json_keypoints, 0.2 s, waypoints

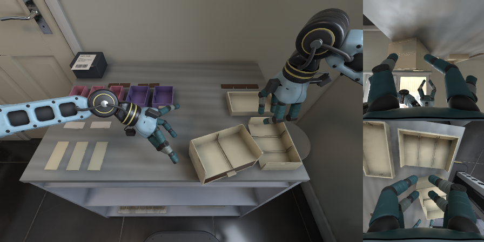R 431 -249 163, -1 0 -100, -99 -12 1, 19, tips 19 -18 131, 19 17 131, -19 18 131, -19 -17 131. L 412 15 93, -1 -78 -62, 100 -1 0, 50, tips 19 8 131, 19 -58 134, -19 -94 113, -19 93 114. Base. Head 0 53. Camera 128 -1 535, 60 0 -80, 0 -100 0
{"right": {"points": [432.4, -248.8, 283.3, 450.9, -246.5, 163.1, 411.9, -251.3, 163.4], "thumb": [18.6, -18.2, 131.0], "index": [18.6, 17.2, 131.0], "middle": [-18.6, 17.5, 131.0], "ring": [-18.6, -17.3, 131.0]}, "left": {"points": [413.4, 109.5, 167.2, 447.3, 14.9, 92.8, 377.1, 15.9, 92.6], "thumb": [18.6, 8.1, 131.3], "index": [18.6, -58.3, 134.1], "middle": [-18.6, -94.1, 113.0], "ring": [-18.6, 93.4, 113.6]}, "base": [0.0, 0.0, 0.000], "head": [-0.001, 0.920]}

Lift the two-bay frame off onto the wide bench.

{"right": {"points": [428.8, -176.3, 279.6, 447.2, -170.2, 159.5, 408.1, -180.6, 159.8], "thumb": [18.6, -18.5, 131.3], "index": [18.6, 18.3, 131.5], "middle": [-18.6, 18.6, 131.4], "ring": [-18.6, -18.4, 131.3]}, "left": {"points": [413.4, 109.8, 167.1, 447.1, 15.2, 92.8, 377.4, 16.2, 92.6], "thumb": [18.6, 8.6, 131.9], "index": [18.6, -58.0, 134.2], "middle": [-18.6, -94.2, 112.9], "ring": [-18.6, 94.2, 113.2]}, "base": [-0.1, 0.1, 0.000]}
